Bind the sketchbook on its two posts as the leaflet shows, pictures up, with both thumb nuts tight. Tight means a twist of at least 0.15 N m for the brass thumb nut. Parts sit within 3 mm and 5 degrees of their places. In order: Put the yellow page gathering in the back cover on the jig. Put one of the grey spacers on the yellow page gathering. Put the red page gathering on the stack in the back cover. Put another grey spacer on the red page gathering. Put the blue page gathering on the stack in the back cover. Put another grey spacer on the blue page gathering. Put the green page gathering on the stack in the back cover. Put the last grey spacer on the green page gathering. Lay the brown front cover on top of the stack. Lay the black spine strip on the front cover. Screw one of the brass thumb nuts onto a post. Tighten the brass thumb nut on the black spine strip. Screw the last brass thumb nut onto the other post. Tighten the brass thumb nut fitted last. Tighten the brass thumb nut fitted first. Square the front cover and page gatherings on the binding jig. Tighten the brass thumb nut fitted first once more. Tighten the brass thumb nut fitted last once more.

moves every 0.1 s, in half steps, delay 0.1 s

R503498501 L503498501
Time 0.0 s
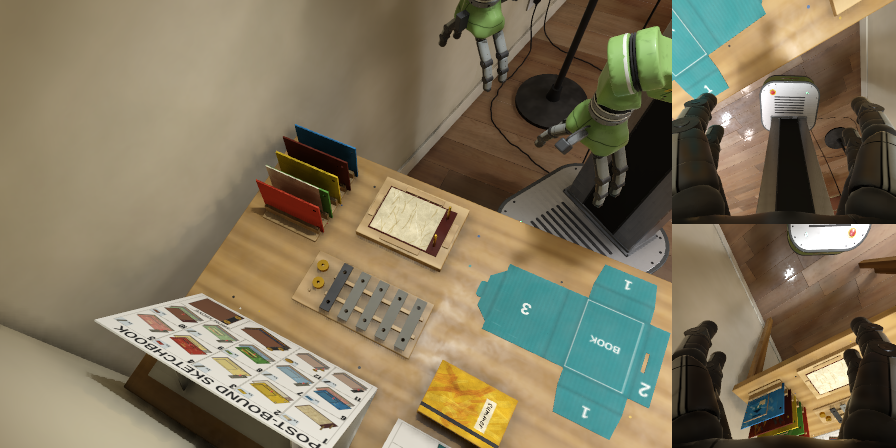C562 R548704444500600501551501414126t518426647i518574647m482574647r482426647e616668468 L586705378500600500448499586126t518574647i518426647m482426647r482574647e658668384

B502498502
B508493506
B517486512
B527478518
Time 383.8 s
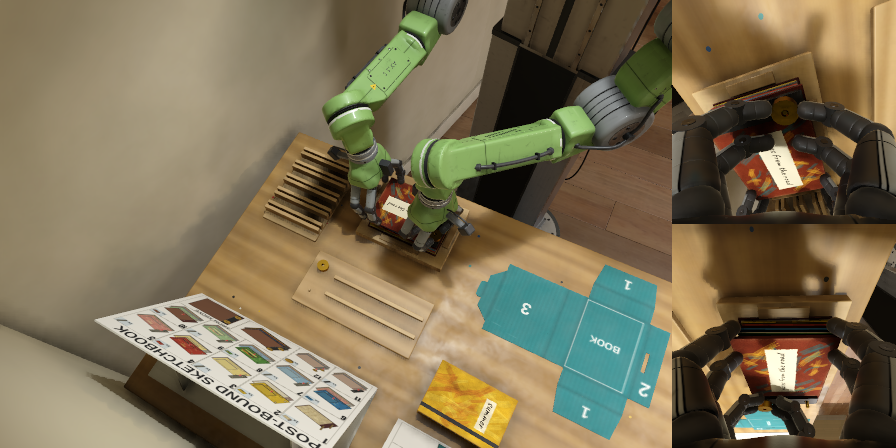C562 R500743388521597487549501587084t518450647i518550647m482556646r482446646e530680458 L523744366500600499425500433021t519518631i518482631m482483630r482517631e596684389

hold
hold
hold
hold
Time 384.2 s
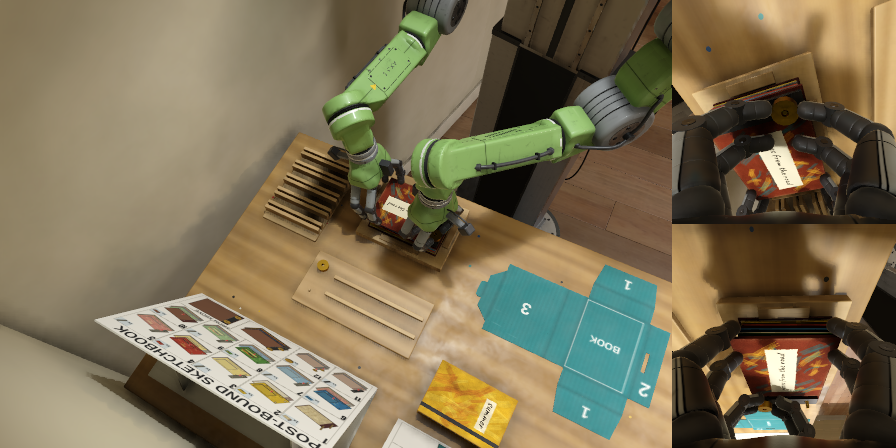C562 R500743388521597487549501587084t518450647i518550647m482556646r482446646e530680458 L523744366500600499425500433021t519518631i518482631m482483630r482517631e596684389

hold
hold
hold
hold
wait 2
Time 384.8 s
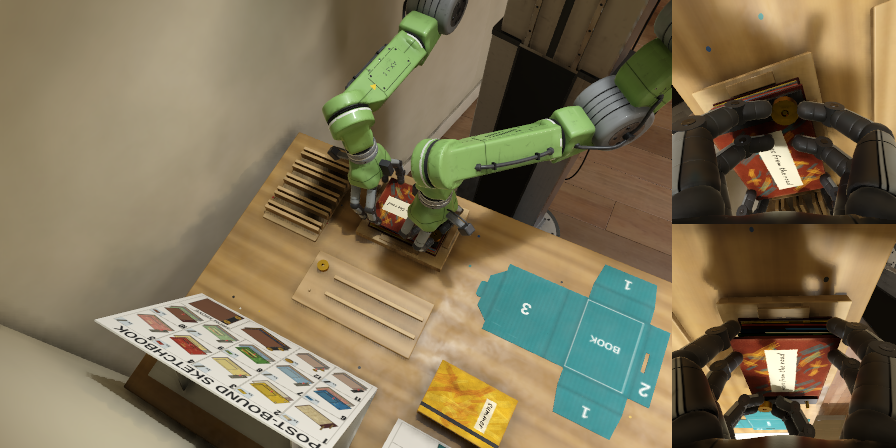C562 R500743388521597488549501587084t518450647i518550647m482556646r482446646e530680458 L523744366500600499425500433021t519518631i518482631m482483630r482517631e596684389

hold
hold
hold
hold
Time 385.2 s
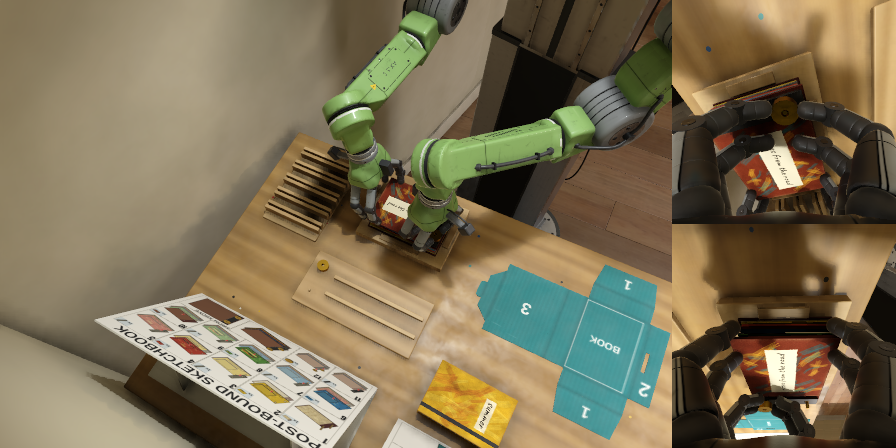C562 R500743388521597488549501587084t518450647i518550647m482556646r482446646e530680458 L523744366500600499425500433021t519518631i518482631m482483630r482517631e596684389

hold
hold
hold
hold
hold
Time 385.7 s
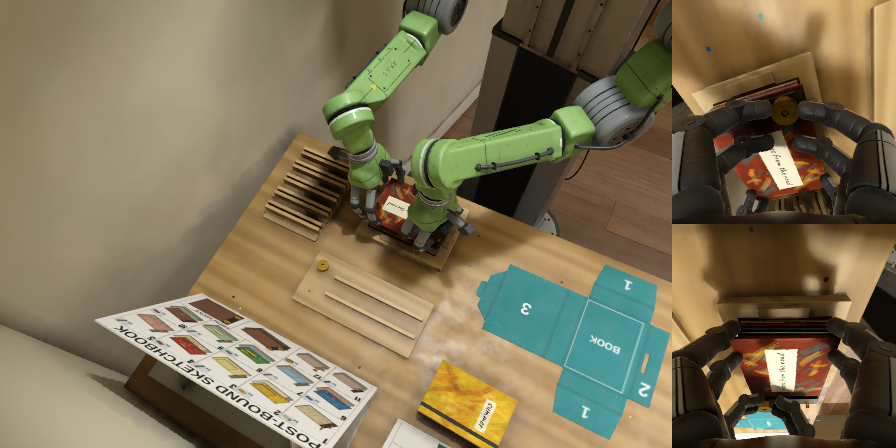C562 R500743388521597488549501587084t518450647i518550647m482556646r482446646e530680458 L523744366500600499425500433021t519518631i518482631m482483630r482517631e596684389

hold
hold
hold
hold
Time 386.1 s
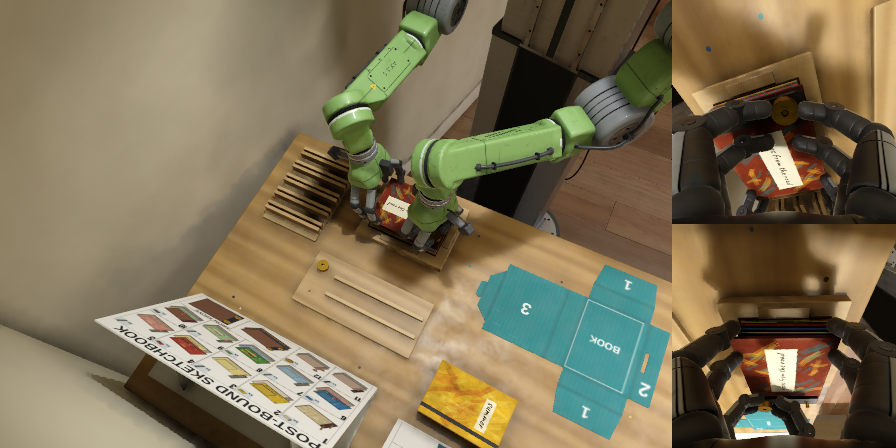C562 R500743388521597487549501587084t518450647i518550647m482555646r482446646e530680458 L523744366500600499425500433021t519518631i518482631m482483630r482517631e596684389

hold
hold
hold
hold
hold
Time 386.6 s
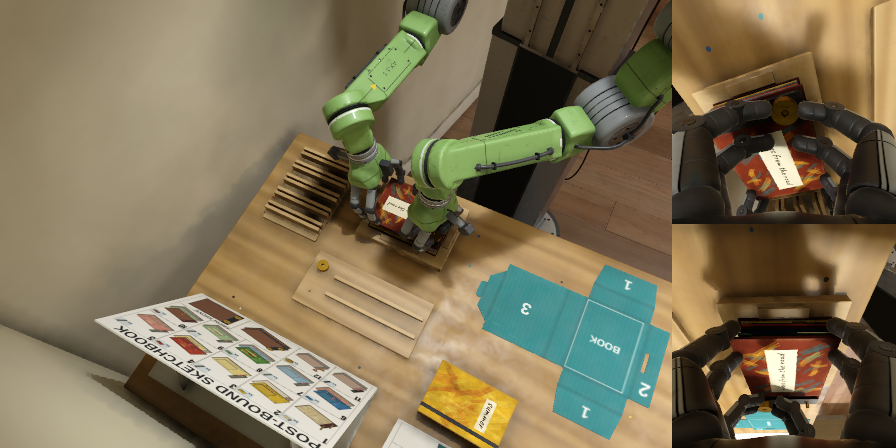C562 R500743388521597487549501587084t518450647i518550647m482556646r482446646e530680458 L523744366500600499425500433021t519518631i518482631m482483630r482517631e596684389

hold
hold
hold
hold
hold
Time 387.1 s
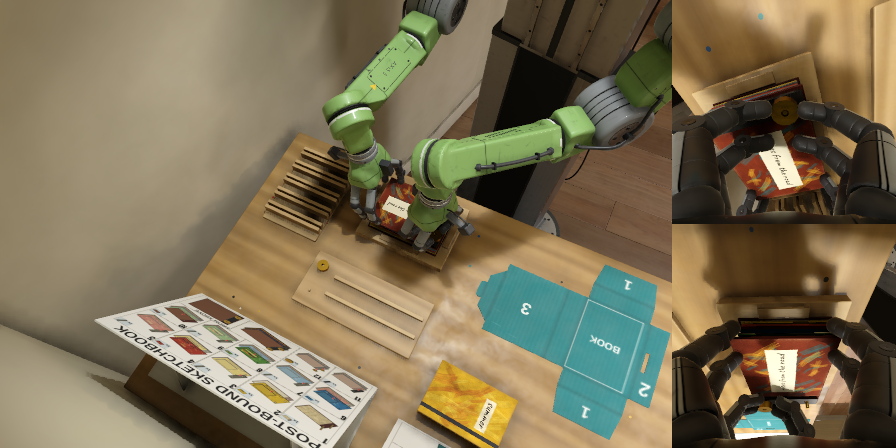C562 R500743388521597488549501587084t518450647i518550647m482556646r482446646e530680458 L523744366500600499425500433021t519518631i518482631m482483630r482517631e596684389

hold
hold
hold
hold
hold
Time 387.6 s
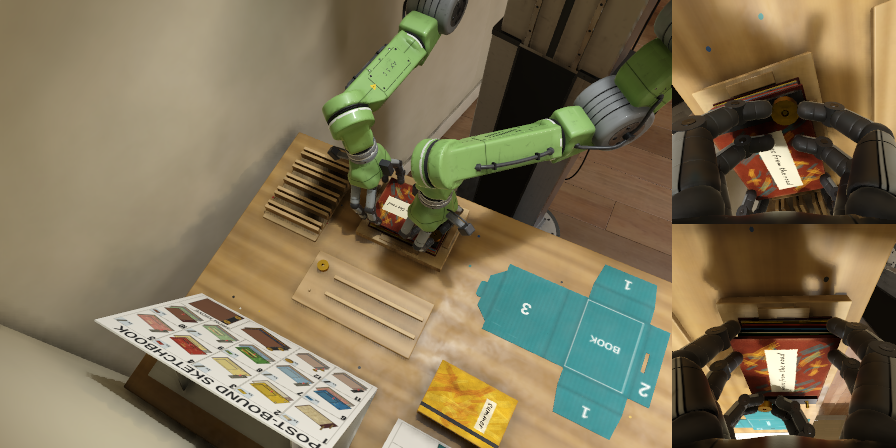C562 R500743388521597487549501587084t518450647i518550647m482556646r482446646e530680458 L523744366500600499425500433021t519518631i518482631m482483630r482517631e596684389

hold
hold
hold
hold
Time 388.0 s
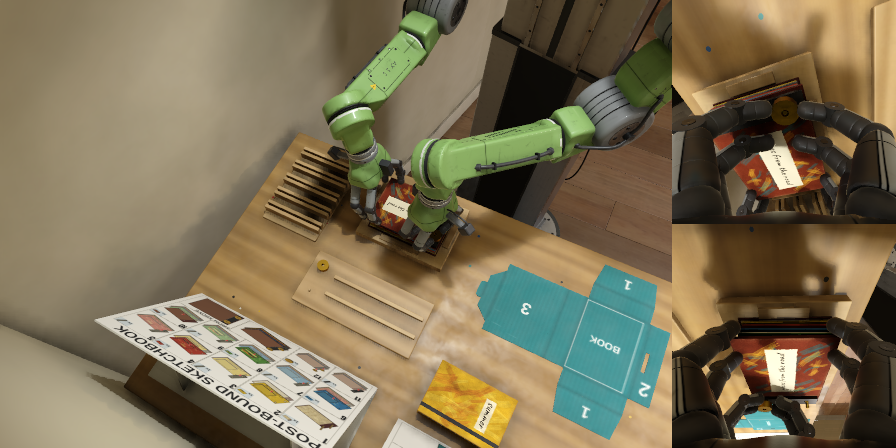C562 R500743388521597487549501587084t518450647i518550647m482556646r482446646e530680458 L523744366500600499425500433021t519518631i518482631m482483630r482517631e596684389

hold
hold
hold
hold
hold
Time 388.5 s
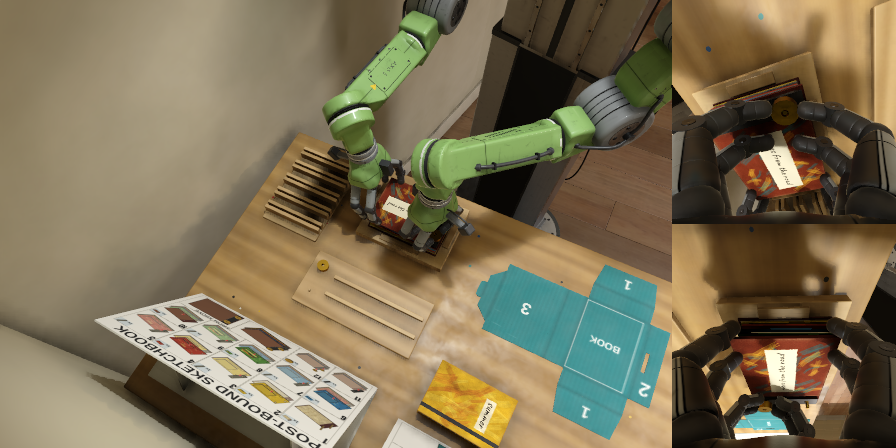C562 R500743388521597488549501587084t518450647i518550647m482556646r482446646e530680458 L523744366500600499425500433021t519518631i518482631m482483630r482517631e596684389

hold
hold
hold
hold
hold
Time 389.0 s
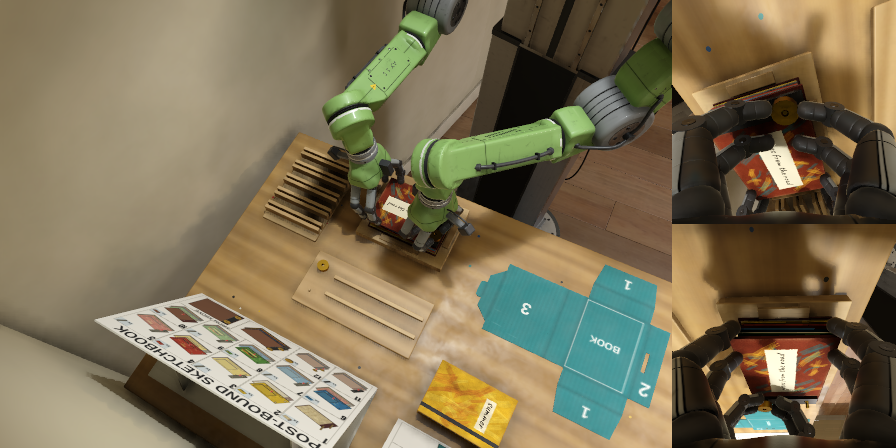C562 R500743388521597487549501587084t518450647i518550647m482555646r482446646e530680458 L523744366500600499425500433021t519518631i518482631m482483630r482517631e596684389

hold
hold
hold
hold
hold
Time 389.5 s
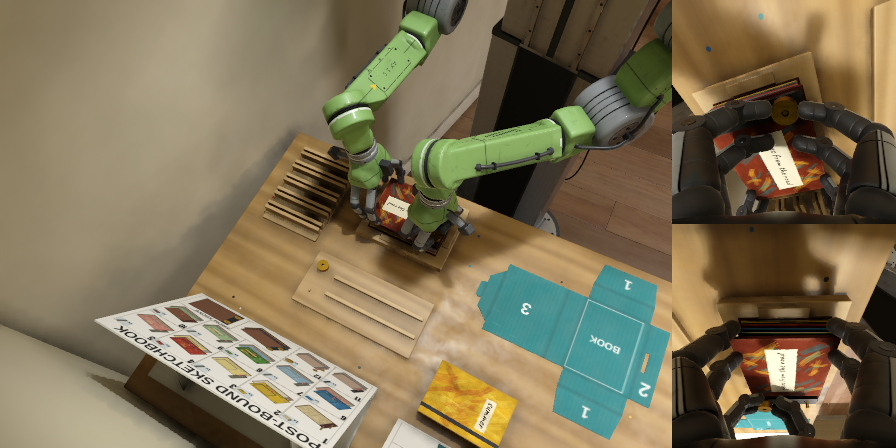C562 R500743388521597487549501587084t518450647i518550647m482556646r482446646e530680458 L523744366500600499425500433021t519518631i518482631m482483630r482517631e596684389

hold
hold
hold
hold
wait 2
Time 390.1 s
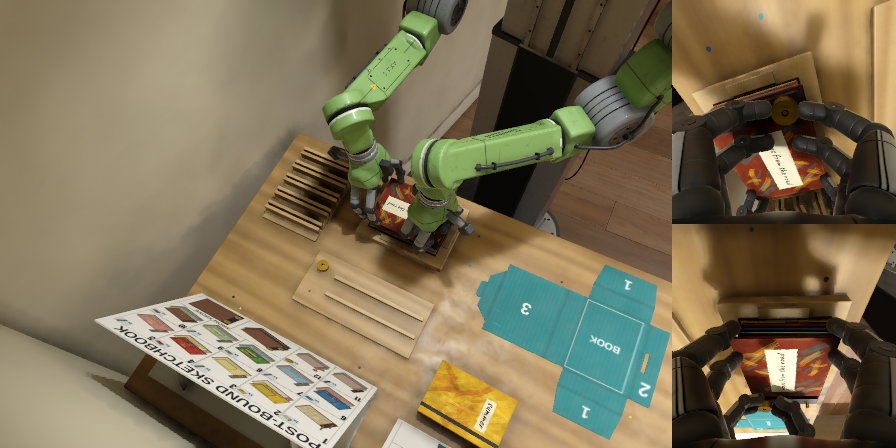C562 R500743388521597488549501587084t518450647i518550647m482556646r482446646e530680458 L523744366500600499425500433021t519518631i518482631m482483630r482517631e596684389

Lt500499500i500501499m500499500r500501500
Lt500502500i500498500m500497501r500504500
Lt500504500i500496500m500494500r500506500
Lt500505500i500496500m500494500r500506500
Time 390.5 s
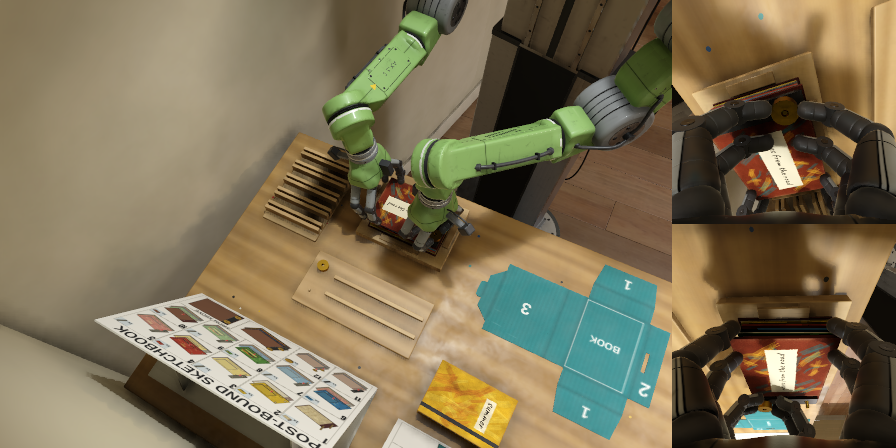C562 R500743388521597487549501587084t518450647i518550647m482556646r482446646e530680458 L523744366500600499425500433022t519519631i518481631m482482630r482518631e596684389

hold
Li500498500
hold
hold
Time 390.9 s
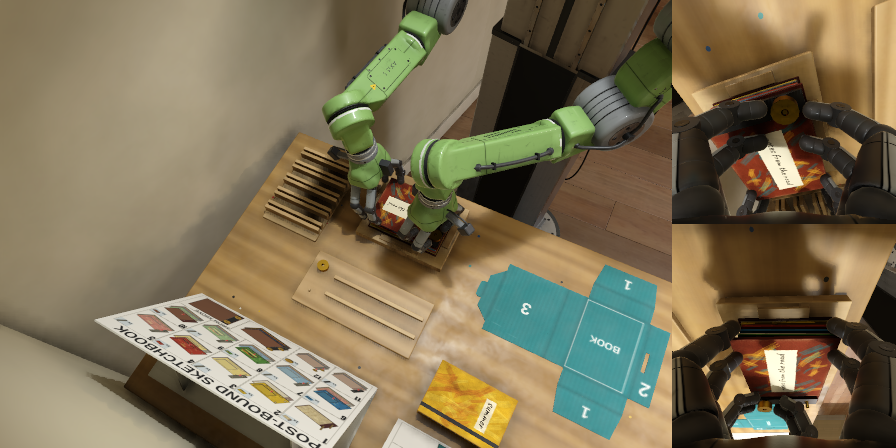C562 R500743388521597487549501587084t518450647i518550647m482555646r482446646e530680458 L523744366500600499425500433031t519524631i518477631m482477630r482523631e596684389

hold
L498498501
hold
hold
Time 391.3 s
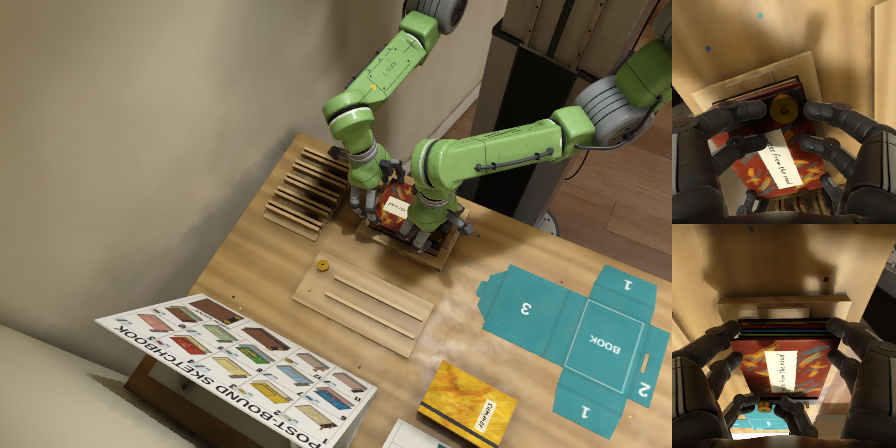C562 R500743388521597488549501587084t518450647i518550647m482555646r482446646e530680458 L523744366500600499425500433031t519524631i518477631m482476630r482524631e596684389

hold
L503500501
hold
hold
hold
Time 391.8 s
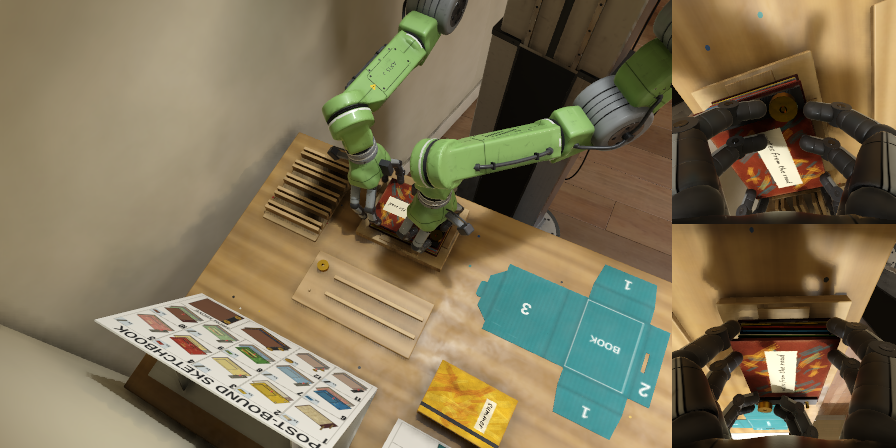C562 R500743388521597488549501587084t518450647i518550647m482555646r482446646e530680458 L523744366500600499425500433031t519524631i518477631m482476630r482524631e596684389

hold
hold
hold
hold
hold
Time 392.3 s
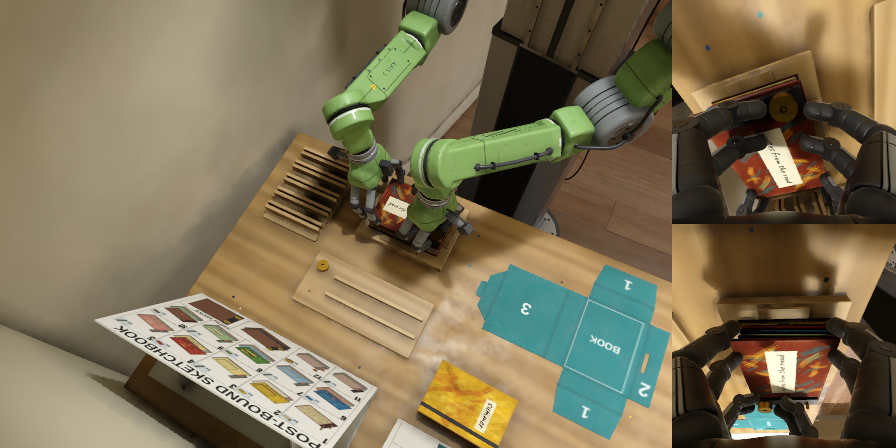C562 R500743388521597488549501587084t518450647i518550647m482556646r482446646e530680458 L523744366500600499425500433031t519524631i518477631m482476630r482524631e596684389

hold
hold
hold
hold
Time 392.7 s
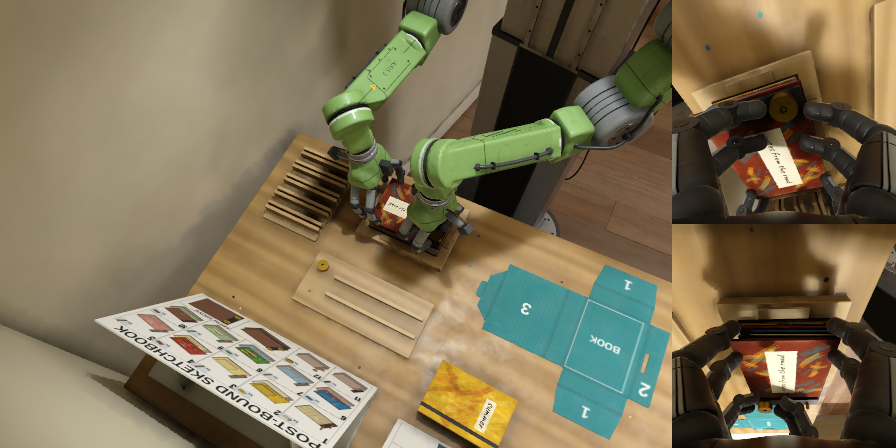C562 R500743388521597488549501587084t518450647i518550647m482555646r482446646e530680458 L523744366500600499425500433031t519524631i518477631m482476630r482524631e596684389

hold
hold
hold
hold
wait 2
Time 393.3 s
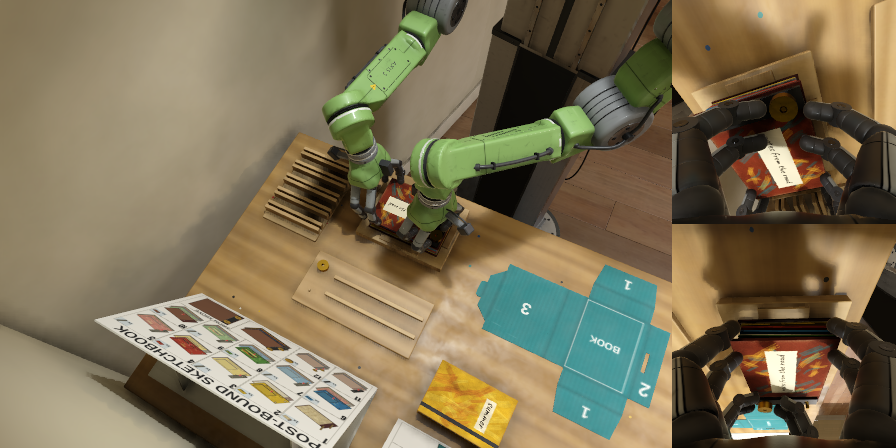C562 R500743388521597487549501587084t518450647i518550647m482555646r482446646e530680458 L523744366500600499425500433031t519524631i518477631m482476630r482524631e596684389

hold
hold
hold
hold
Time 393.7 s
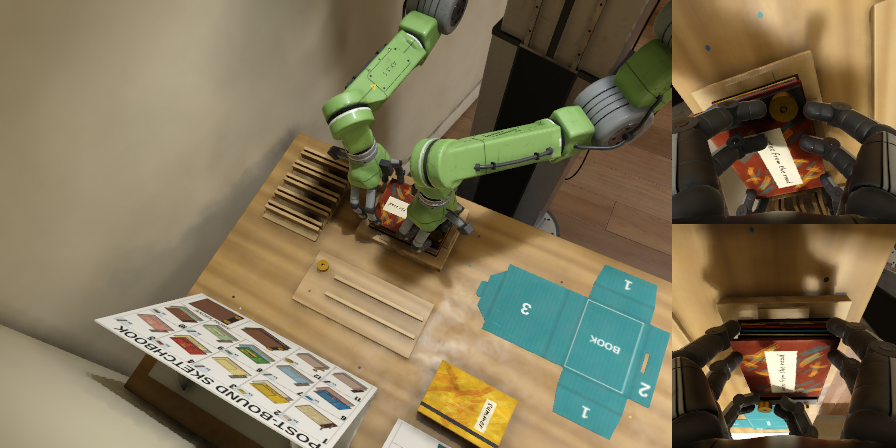C562 R500743388521597487549501587084t518450647i518550647m482555646r482446646e530680458 L523744366500600499425500433031t519524631i518477631m482476630r482524631e596684389

hold
hold
hold
hold
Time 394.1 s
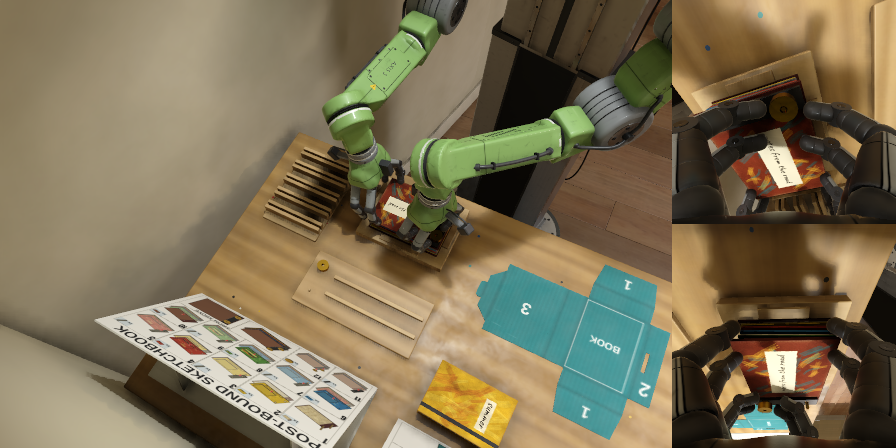C562 R500743388521597488549501587084t518450647i518550647m482556646r482446646e530680458 L523744366500600499425500433031t519524631i518477631m482476630r482524631e596684389

hold
hold
hold
hold
hold
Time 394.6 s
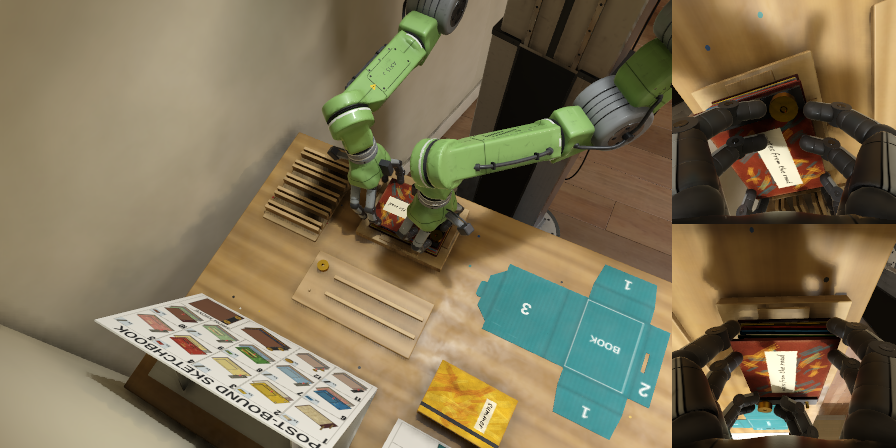C562 R500743388521597488549501587084t518450647i518550647m482555646r482446646e530680458 L523744366500600499425500433031t519524631i518477631m482476630r482524631e596684389

hold
hold
hold
hold
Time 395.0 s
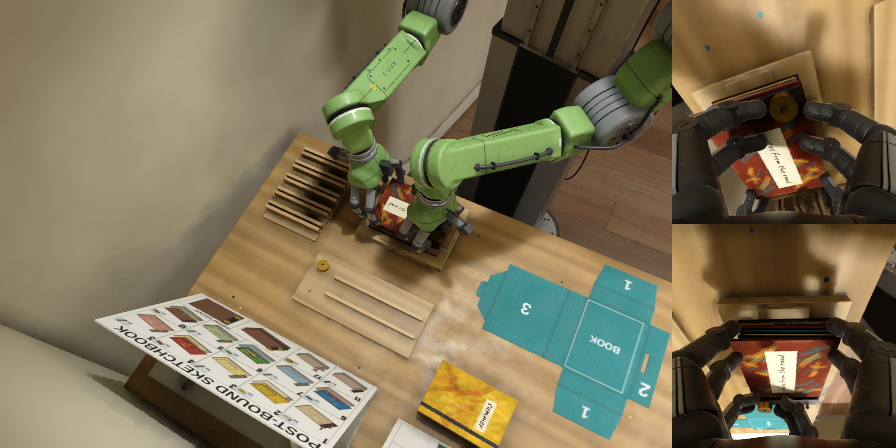C562 R500743388521597488549501587084t518450647i518550647m482555646r482446646e530680458 L523744366500600499425500433031t519524631i518477631m482476630r482524631e596684389

hold
hold
hold
hold
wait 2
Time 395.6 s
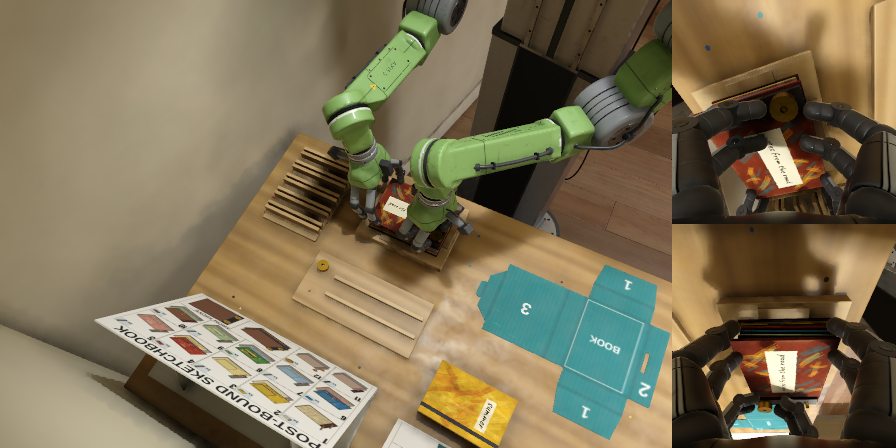C562 R500743388521597487549501587084t518450647i518550647m482555646r482446646e530680458 L523744366500600499425500433031t519524631i518477631m482476630r482524631e596684389

hold
hold
hold
hold
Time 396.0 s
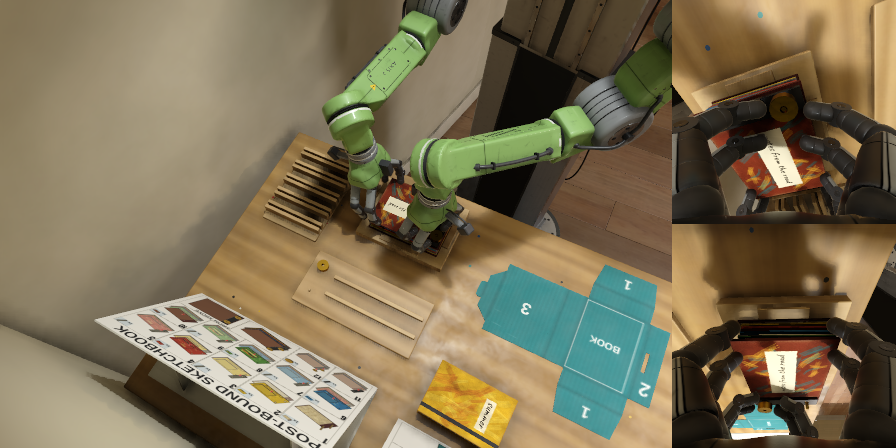C562 R500743388521597488549501587084t518450647i518550647m482555646r482446646e530680458 L523744366500600499425500433031t519524631i518477631m482476630r482524631e596684389

hold
hold
hold
hold
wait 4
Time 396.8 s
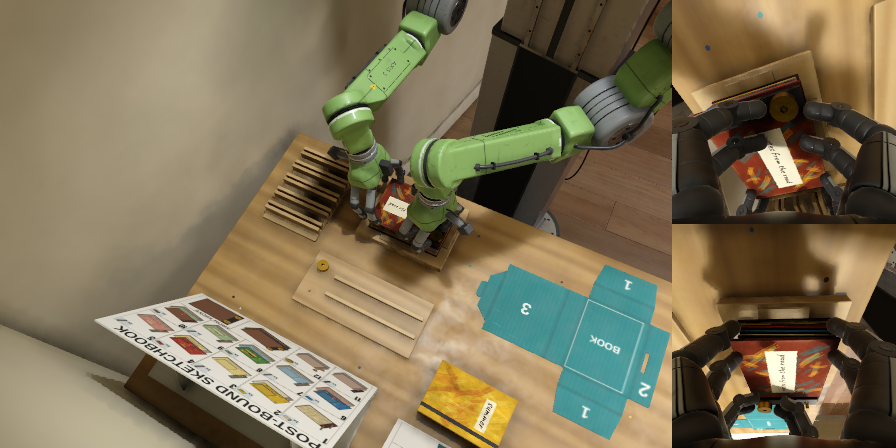C562 R500743388521597488549501587084t518450647i518550647m482555646r482446646e530680458 L523744366500600499425500433031t519524631i518477631m482476630r482524631e596684389

hold
hold
hold
hold
hold
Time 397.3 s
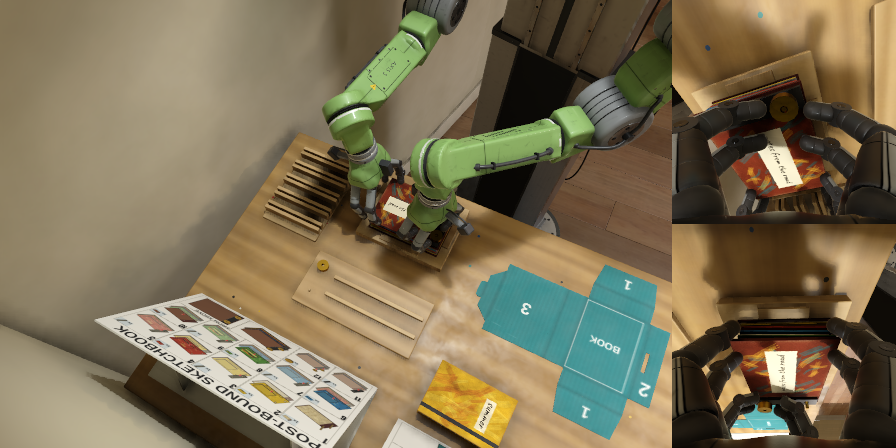C562 R500743388521597488549501587084t518450647i518550647m482555646r482446646e530680458 L523744366500600499425500433031t519524631i518477631m482476630r482524631e596684389

hold
hold
hold
hold
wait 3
